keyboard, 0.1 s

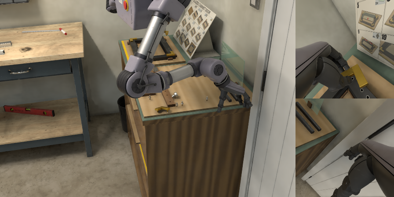R 319 750 1187, 2 100 -9, 92 2 39, 96, tips 15 -12 123, 26 105 124, 5 106 125, -16 106 122, -40 102 103. L 74 750 2171, 3 100 5, -13 6 -99, 12, tips 14 -33 124, 22 -60 125, 5 -60 125, -12 -43 56, -28 -40 51. Base. Camera 843, -2 51 86, 100 4 0

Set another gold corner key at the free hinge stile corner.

L> a10 f2 w9 q4 x12
